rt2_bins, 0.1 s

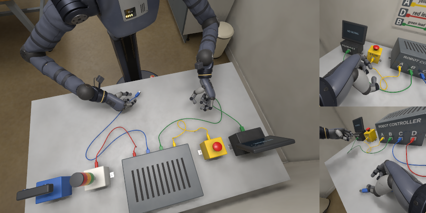R 337 -180 67, -13 80 -58, 99 8 -11, 15, tips 15 26 124, 15 68 125, 6 44 74, -10 40 66, -21 39 60. L 575 42 133, 18 -67 -72, -97 -26 0, 14, tips 17 -27 106, 17 -68 108, 6 -44 74, -10 -40 66, -21 -40 59. Base. Camera 710 -274 826, -31 23 -92, 55 84 2

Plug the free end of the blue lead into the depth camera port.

0 124 130 125 121 121 137 216 128 128 128 128 128 128 128 128 128 128 128 128 128 128 128 128 128 128 128 128 128 218 128 128 128 128 128 128 128 128 128 128 128 128 128 128 128 128 128 128
